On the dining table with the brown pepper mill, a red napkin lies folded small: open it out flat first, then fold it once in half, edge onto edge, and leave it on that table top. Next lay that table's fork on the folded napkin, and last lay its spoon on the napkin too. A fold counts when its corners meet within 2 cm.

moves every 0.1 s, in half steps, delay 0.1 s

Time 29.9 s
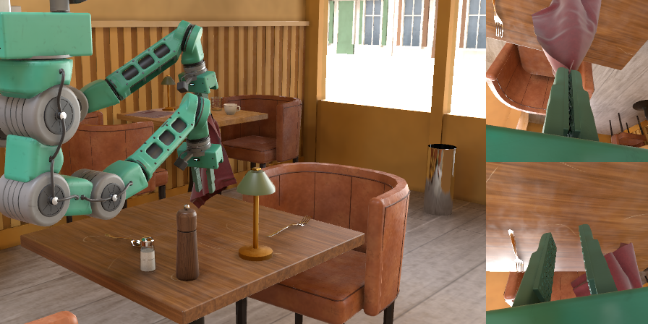C512 R474617670510596527406500535028e420591579 L473572711520595522427500568001e383554662

hold
hold
hold
hold
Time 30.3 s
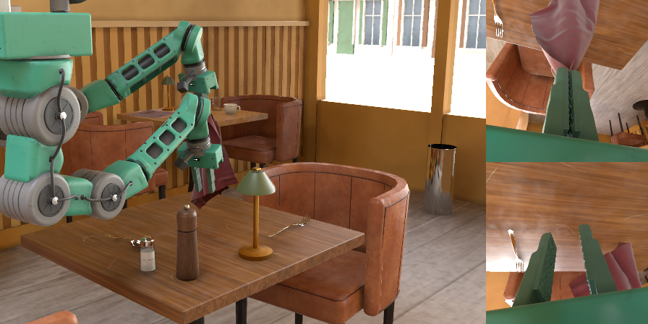C512 R474617670510596527406500535028e420591579 L473572711520595522427500568001e383554662

hold
hold
hold
L492510495502510501500
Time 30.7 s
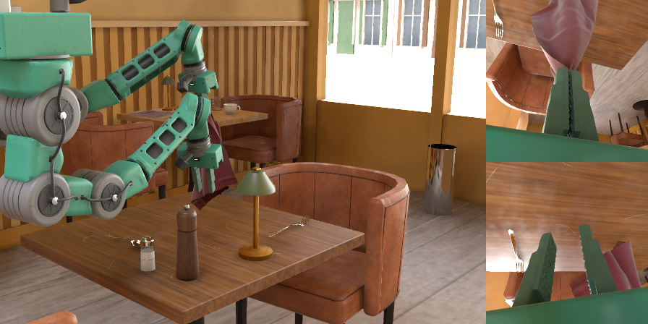C512 R474617670510596527406500535028e420591579 L473572711520595522427500568001e383554662

L482522487504520505500
L466540476505532508500
L455552467506538509500
L447566464505530510500
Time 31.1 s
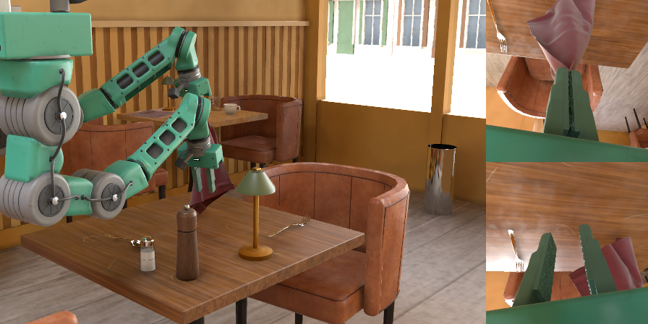C512 R474617670510596527406500535028e420591579 L468578707521595521440495580001e380560660

L445570463502520508500
L445570463498512506500
L444572462497506505500
L442572464497502505500
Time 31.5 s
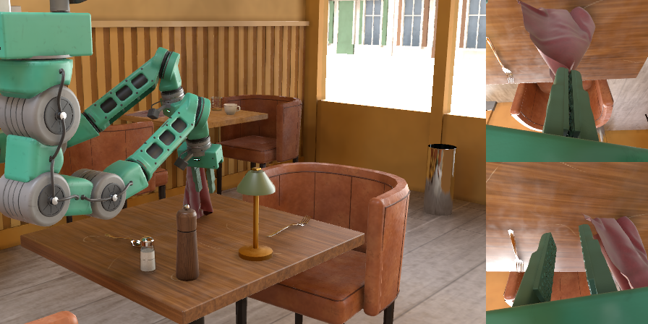C512 R474617670510596527406500535028e420591579 L457592699520596520452492587001e370576655

L443574466496502507500
L442572473494498506500
L439572480492492505500
L435572487491486506500
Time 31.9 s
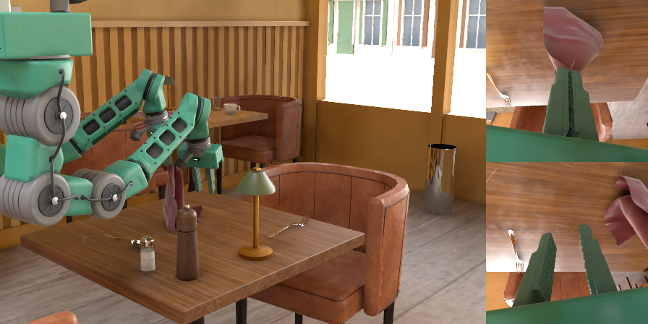C512 R474617670510596527406500535028e420591579 L444607693517597517451493587001e359589650

L433574491489482507500
L436572497490480505500
L439572504490478505500
L441570510489476507500
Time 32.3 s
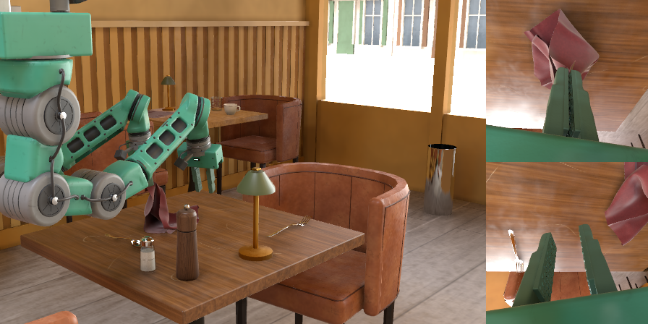C512 R474617670510596527406500535028e420591579 L430623691511599512440497580001e347599646

L447564516489474507500
L461548513492478505500
L473530509496486502500
L488516504
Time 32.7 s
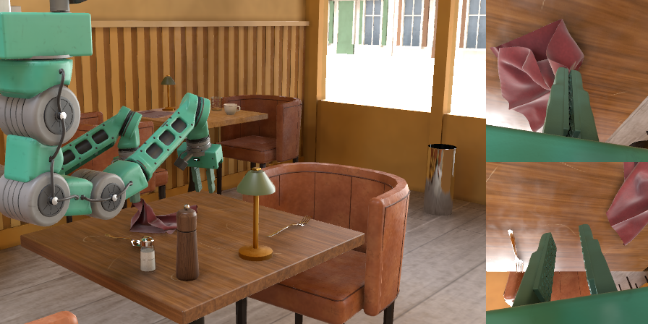C512 R474617670510596527406500535028e420591579 L420634694506600507428500569001e340605646

L496506502499498502500
L502498501
hold
Le489476495
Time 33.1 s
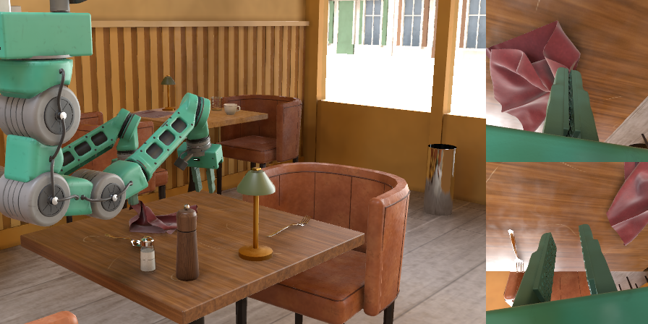C512 R474617670510596527406500535028e420591579 L419636694505600506427500568001e340605645

hold
R497504501 L498500499
R488510504497498501500 L496502502500498500500
R474518507493496500500 L490504505498496499500
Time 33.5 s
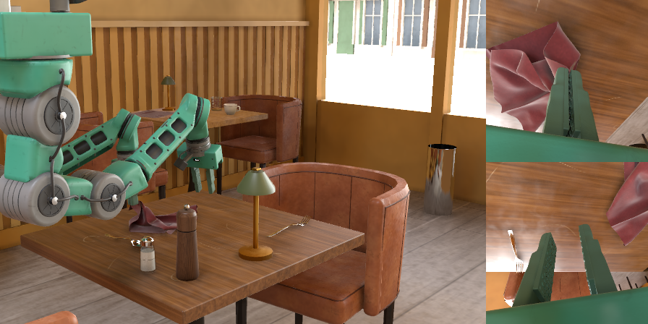C512 R474618670510596527406500535028e420591579 L419636694505600506427500568001e339604645

R455530512489494502500 L481506507498492499500
R440542517486492503500 L477508509497490501500
R432548518483490504500 L475512510498488503500
R429548519482490505500e487506520 L474510512499488502500
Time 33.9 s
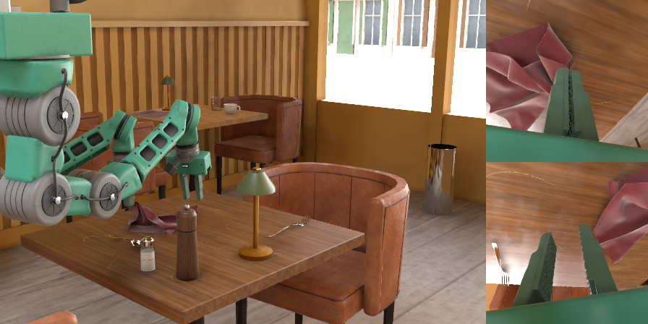C512 R463625673508598519405502530028e417592580 L415637696505600505423501564001e337605645

R430548517482490505500 L474510512497488501500
R430548517482488505500 L472510511497488501500
R432546518485488505500 L474510512499488502500
R440542517485492505500 L477510509499490502500
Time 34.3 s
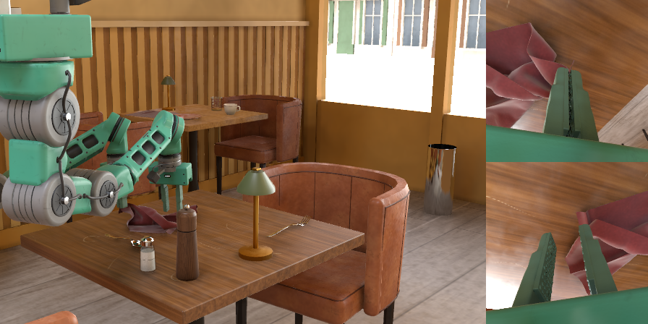C512 R448635677503600507403502522028e415592585 L410640698504600504418501557001e334607644

R455530512490494505500 L484508507499492502500
R471518508493496503500 L490504505
L496500502500498500500
R497502501 Le496478500
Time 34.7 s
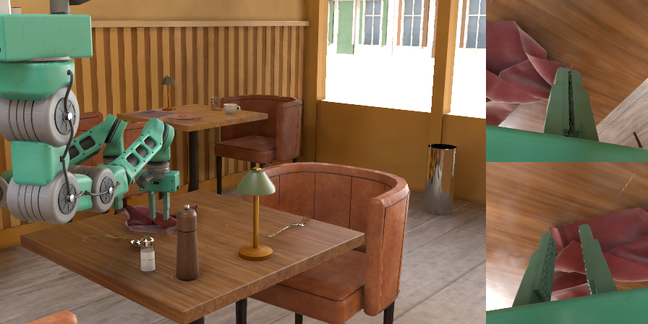C512 R440641679501600500402501518028e413591589 L406641700503600503415501553001e333607644

L501500498e497482498
R500500500 Le498488499
hold
hold
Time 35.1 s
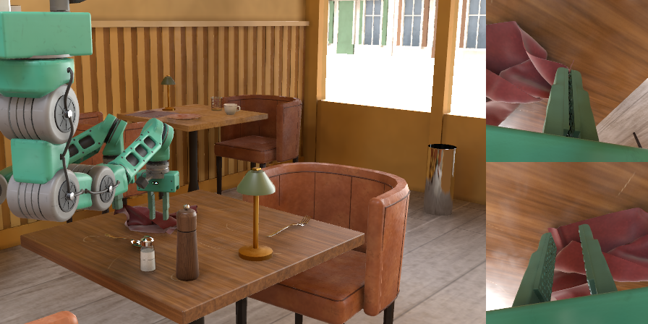C512 R440641679501600500402501518028e413590589 L406641700503600503415501553001e332605644

hold
hold
R502520508500498500500
R507540516500494500500
R507548516
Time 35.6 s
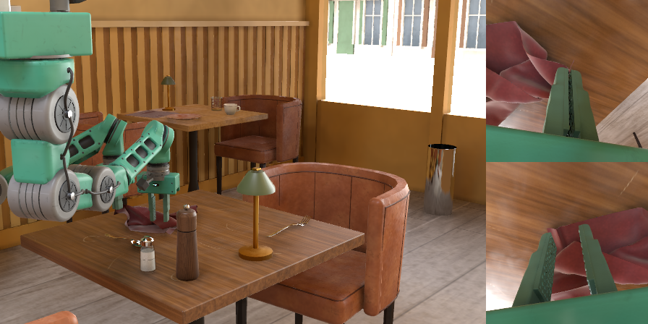C512 R440644680500600499401501517028e413591590 L406641700503600503415501553001e332605643

R505542515500496500500
R503534507 L500500500
R499522502
R500508500
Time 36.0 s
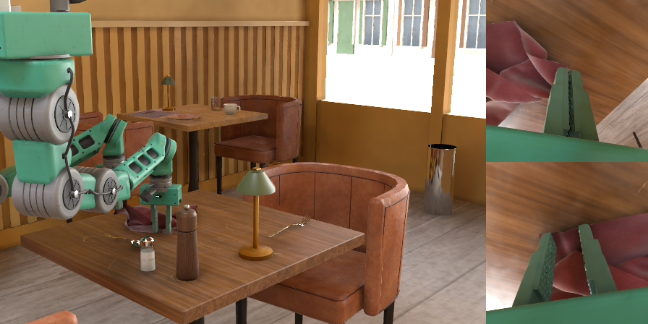C512 R441652682500600499401500515028e414593592 L406641700503600503415501553001e332605643

hold
hold
R497506498500500500494
R494506498500500500490
R493508500
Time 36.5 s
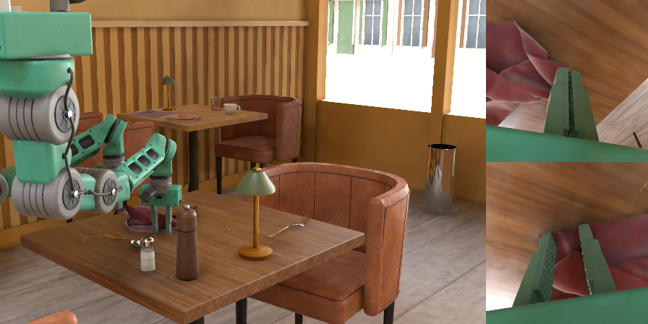C512 R441652682500600500401500515028e414593592 L407641700503600503415501553001e332605643

R491508499500500500490
R489510498
R490510496500500500490
R494508498500500500491
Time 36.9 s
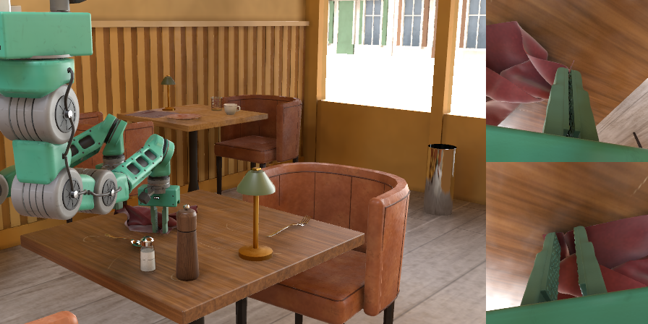C512 R439653683500600500401500514015e413593592 L406641700503600503415501553001e332605643

R494508498500500500492
R494506498498502499495
R494504498e497508501
R496504500499500502500
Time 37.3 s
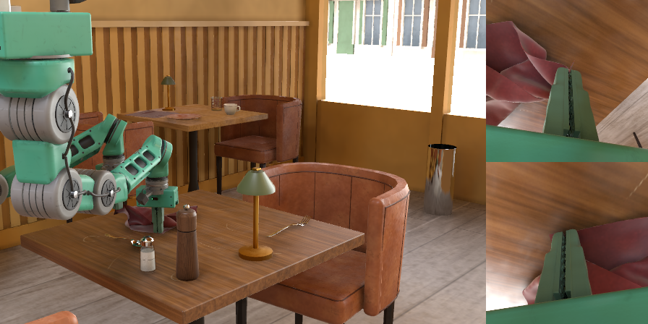C512 R438653683501600500401501515002e413594592 L406641700503600503415501553001e332605643

R497502498
R499490497
R503474499
R505460503
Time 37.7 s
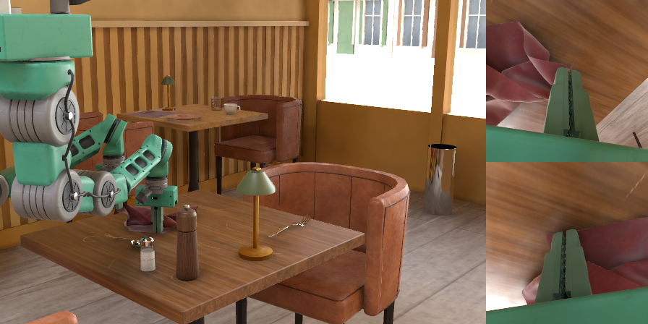C512 R438652683500600500401500515002e413594592 L406641700503600503415501553001e332606644

R508458503
R503472502
hold
hold
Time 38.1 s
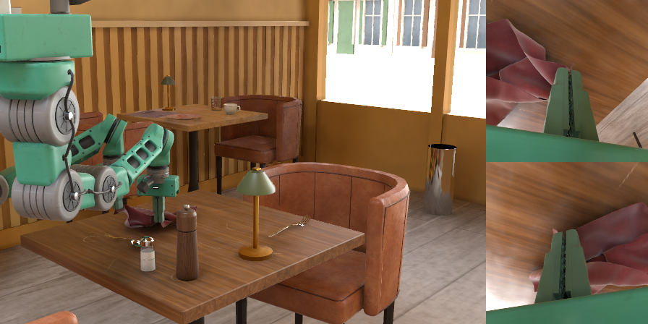C512 R439645683500600500401500515002e413591593 L406641700503600503415501553001e332606644

R500500500
hold
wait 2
R511488502501506498500 L508492505
R523474505504514498500 L520480513
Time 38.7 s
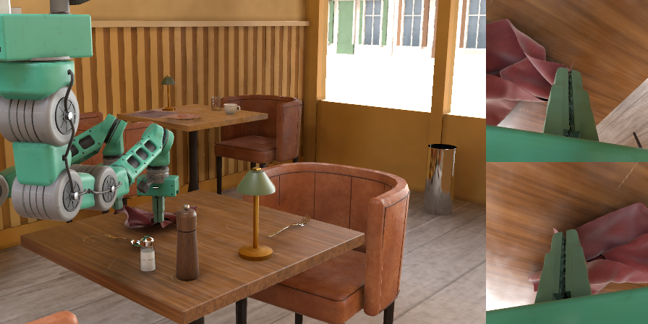C512 R439645683500600500401500515002e413591593 L406641700503600503415501553001e332606644

R540456511505524496500 L538462522503502499500
R554444513507532497500 L552452530504504498500
R564432514507538497500e512486507 L560442536505504496500e550460534
R567428514507538497500e526466519 L562440537505504496500e529474518
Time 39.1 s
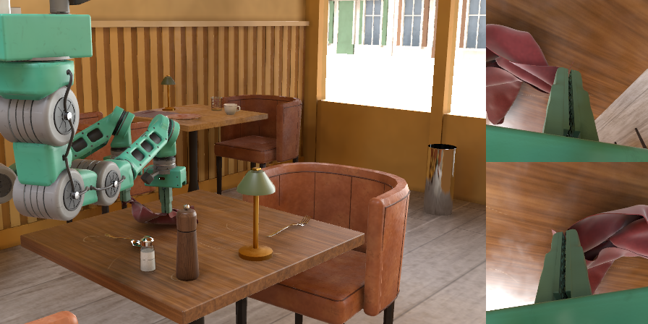C512 R446637685502600503405501531002e416588594 L413634704503600505416500554001e339602648

R568428517507536497500e516472512 L563438535507504497500e554456534
R568430517509530496500e526458519 L565440536506506499500e533474519
R569434515508522495500 L569438534505506496500
R570432516508516495500 L571436530506506494500
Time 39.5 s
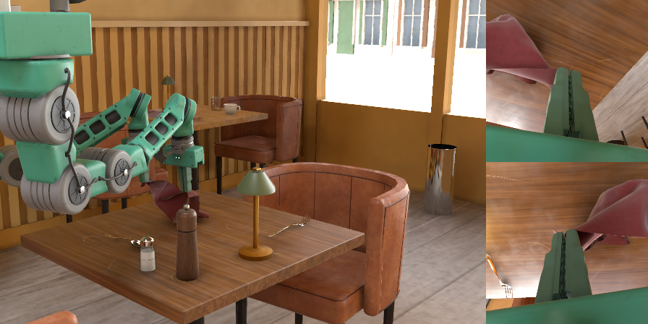C512 R461622688506600508416501554002e421581598 L427621711506599509418500557001e351593656

R568438519508510495500 L573436530506508494500
R569436518506508494500e518480513 L573436530509508494500e551442525
R568436517507508493500e531460522 L573436530509508494500e526466512
R569438518506508494500e532450520 L572436529507508493500
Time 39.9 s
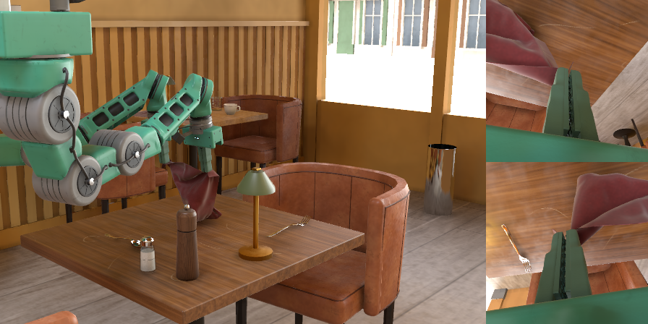C512 R476608692511599512421501562002e428573603 L442608718510599512421500561001e363581662

R569434518508508495500e519472512 L575436528506508494500e550428522
R569434518508506495500e533452519 L575432528508506495500e528450513
R569438515506506494500 L569438525507506493500
R565444513506506494500 L565444524506506494500
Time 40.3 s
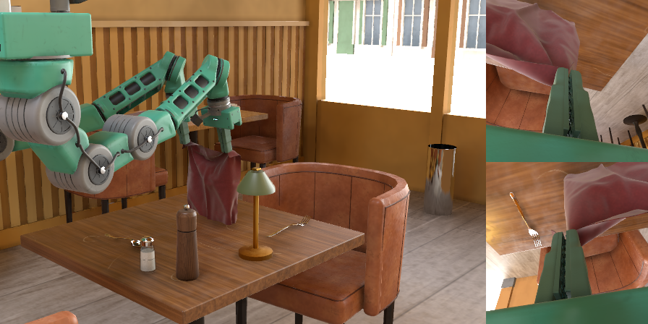C512 R490594695515597517425500566002e435563607 L458594724515597517424500565001e374569667

R552468511506504494500 L553466521505504496500
R536496506 L535498515505504496500
R516522501501502498500 L516524505502502497500
R506528499 L504530500
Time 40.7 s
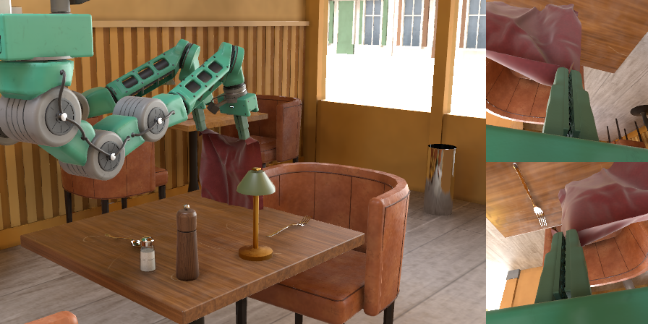C512 R502587698519596519427500568002e440555610 L469587729518596520427500568001e381557670

R501520498 L500520500
hold
hold
hold
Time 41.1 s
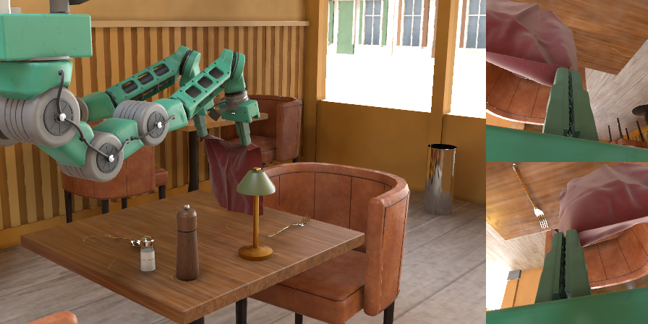C512 R502591697519596519428500569002e440557609 L469591729519596520427500568001e380560670

hold
hold
hold
hold
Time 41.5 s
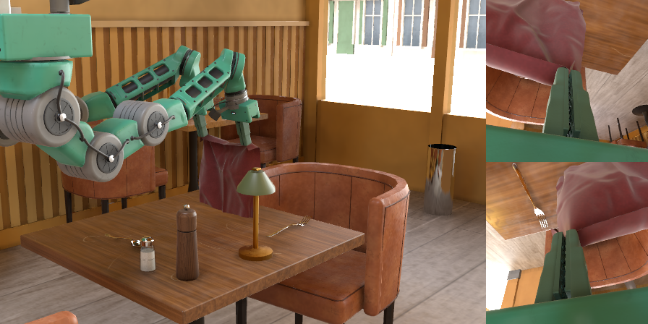C512 R502591697519596519428501569002e440557609 L469591729519596520427500568001e380560670

hold
hold
hold
hold
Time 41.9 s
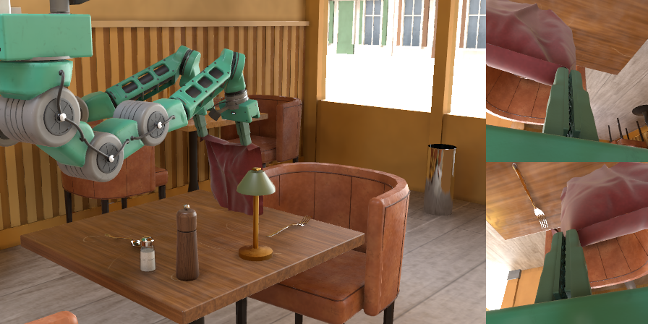C512 R502591697519596519428500569002e440557609 L469591729519596520427500568001e380560670

hold
hold
hold
R493510493 L493510493
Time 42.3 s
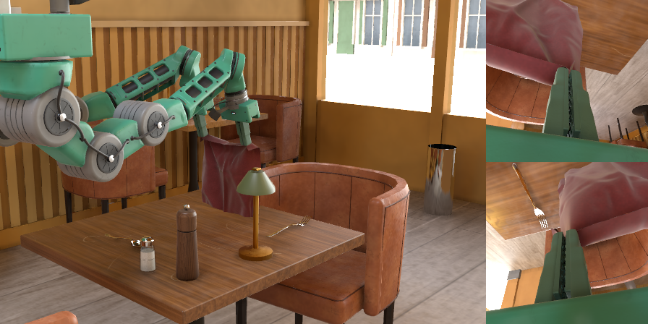C512 R502591697519596519428501569002e440557609 L470591729519596520427500568001e380560670

R485522483499500502500 L485524483499500502500
R470542469498500503500 L471544467497500505500
R460554458495500504500 L460554458495500504500
R452562449494500506500 L451560450495500504500
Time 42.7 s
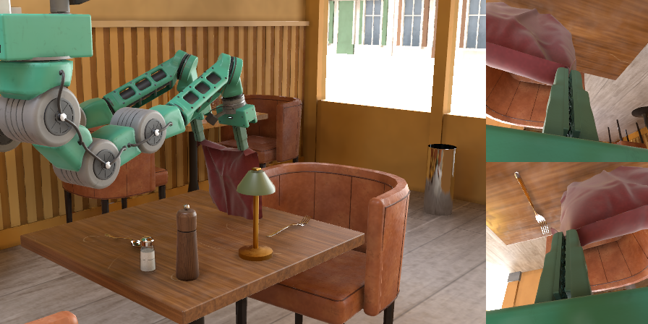C512 R499595694518596519428500569002e438563607 L466595725518596519427500568001e378566668

R447558445494500506500 L447560445494500506500
R445556441494500506500 L446556443493500507500
R445554441494500506500 L445556441493500507500
R445558441493500507500e465552454 L445558441493500507500
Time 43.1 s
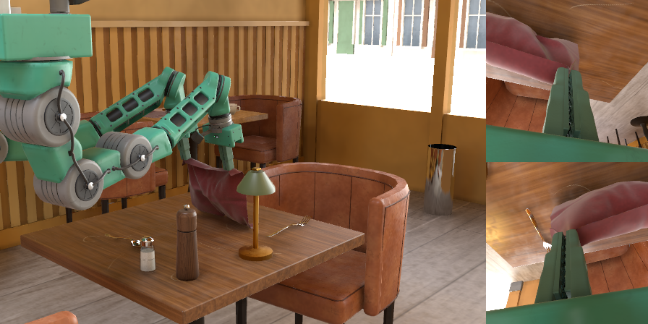C512 R488608683515598515428500569002e431575597 L456607714515598516427500568001e370582662

R444562443491500506500 L445562441493500507500
R447564445490500508500 L448564444492500509500
R449562446492500509500 L450564445492500509500
R450568447492500509500 L452568449490500508500
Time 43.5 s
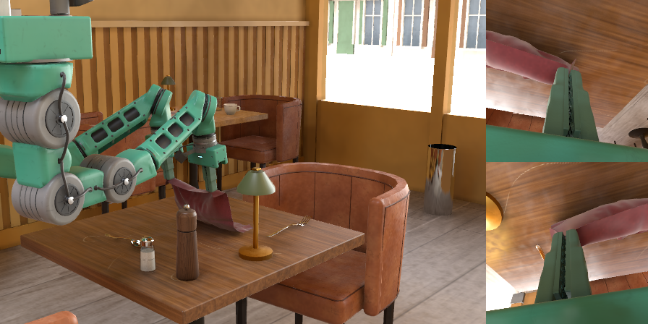C512 R477620670511599510428501569002e423586587 L444620701510599511427500568001e360594654

R452572449490500508500 L452572449490500508500
R453574454490500508500 L454574452492500509500
R457572456492500509500 L458574454492500509500
R462568459493500507500 L465568459493500507500
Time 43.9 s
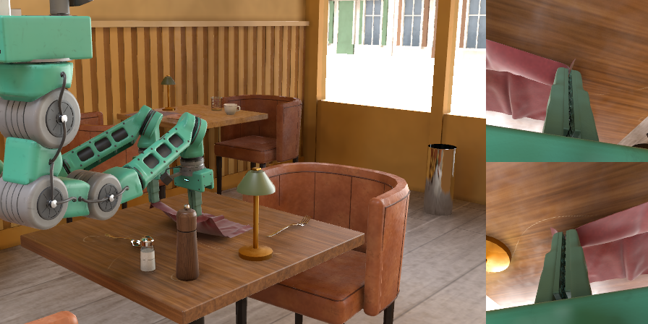C512 R467635660505600504428501569002e417592577 L434635690505600505427500568001e351603648

R467562465494500506500 L470562465494500506500
R476552475495500504500 L477552473
R484542485 L483542482497500501500
R489528491 L490528489
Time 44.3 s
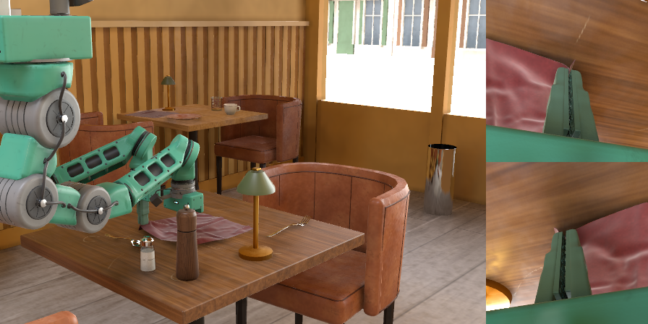C512 R459649652500600500428500569002e413597571 L427649683500600501427500568001e344609644

R494518494 L494518494
R498508496
hold
hold
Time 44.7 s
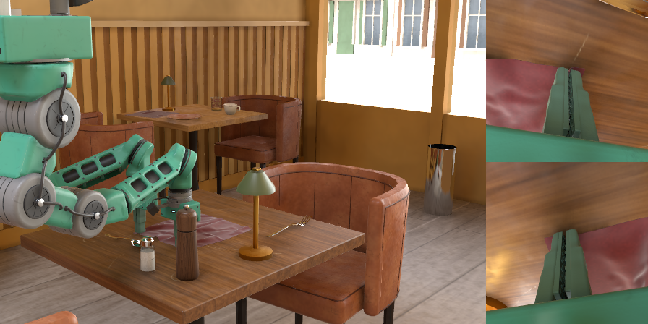C512 R458653650500600499428501569002e412598569 L425653681501600500427501568001e341611643

hold
R501500498500500500509 L498502503500500500510
R505502496500500500515 L495502504500500500516
R505500496 L494500506
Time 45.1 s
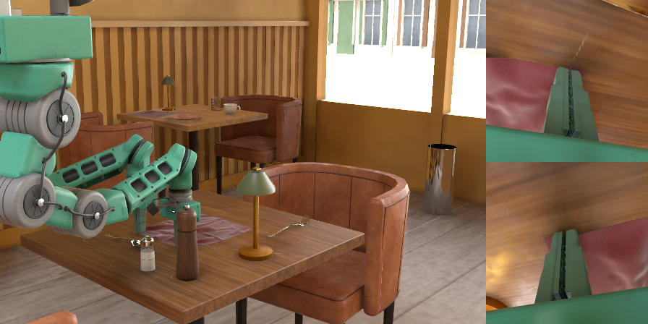C512 R458653650500600500427500569002e412598569 L425653681501600500427501568002e341611643

R505498496500500500522 L494498506500500500520
R506498494 L495498504
R506498494500500500520 L495500504502500501512
R504500493 L493500503
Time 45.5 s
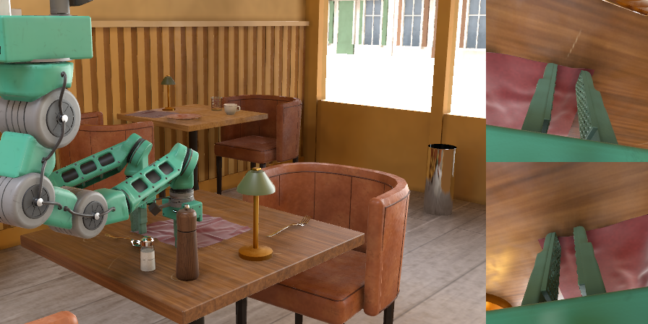C512 R459652649500600500428500569021e412598568 L424652683501600500427501568025e341611643

R503498495 L492498505
R500488496 L493486503
R499470497 L497468501498500499497
R499448494 L497448498
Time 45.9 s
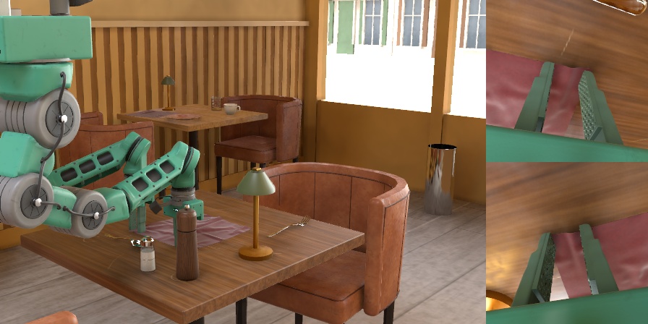C512 R460650648500600500428500569029e412598568 L423650683500600500427500568030e340611643

R498436492 L492438497
R496444491 L490444496
R496460491e500492500 L492458497
R499478494 L495480497
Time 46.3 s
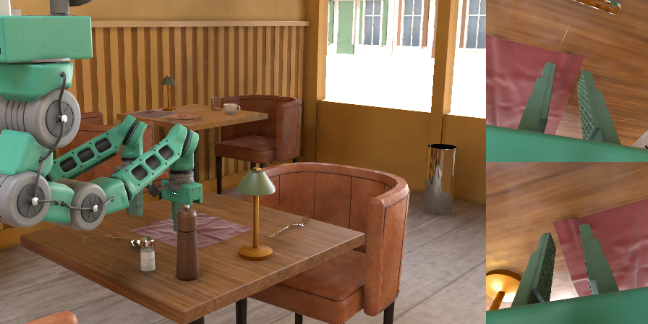C512 R459639647500600500428500569029e411594567 L422638683501600500427501568027e341607644

L498492499
hold
hold
R501518506 L503518502
R503538514500498500500 L507538504
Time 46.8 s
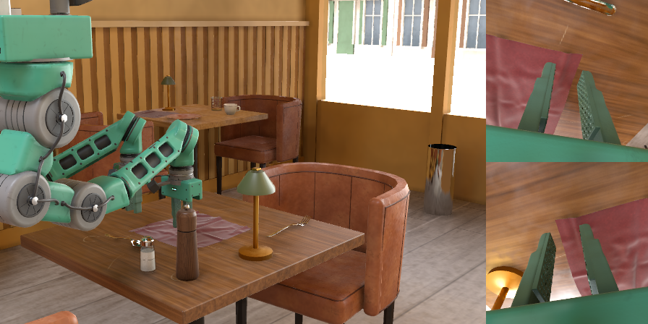C512 R459637646500600500428500569029e412594567 L421637682501600500427501568027e341606644

R503554518500496500500 L511554505500498500500
R503558518 L511558505500496500500
R502552511 L508550503
R502534504 L503532502
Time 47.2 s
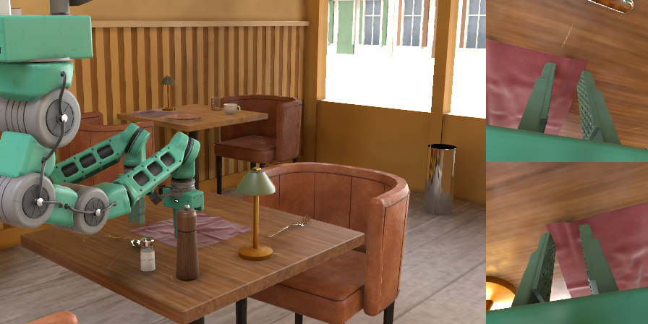C512 R460647650500600499426501568029e412597569 L423647683500600500426500567027e341610644

R502520501 L500520500
R500512500 L500514500
R499506502500500500497
L500502500
